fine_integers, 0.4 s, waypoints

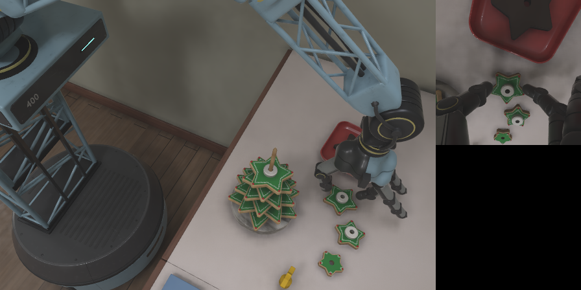R 867 92 38, 0 0 -100, 99 10 0, 54, tips 0 -41 175, 30 120 161, 0 36 177, -30 120 161. Camera 746 -380 759, -23 54 -81, 92 39 0
86730,9179,3845,-21025,-23335,21,5356,0,-4062,17541,3034,12039,16086,0,3624,17745,-3034,12043,16081

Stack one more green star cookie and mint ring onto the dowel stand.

86600,9258,2066,-21027,-23338,15,5548,0,-4062,17641,3034,12539,15686,0,3824,17845,-3034,12544,15681
